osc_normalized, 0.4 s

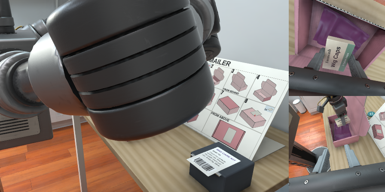R 407 -246 252, 0 79 -62, 100 0 0, 40. L 453 15 117, 13 3 -99, -19 98 1, 58. Base. Camera 112 -765 425, 42 84 -34, 89 -45 0

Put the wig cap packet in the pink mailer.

[0.000, 0.000, 0.000, 0.000, 0.000, 0.000, 0.28, 0.089, -0.222, -0.105, -0.001, 0.000, -0.163, 0.02, 0.000, 0.000, 0.000]
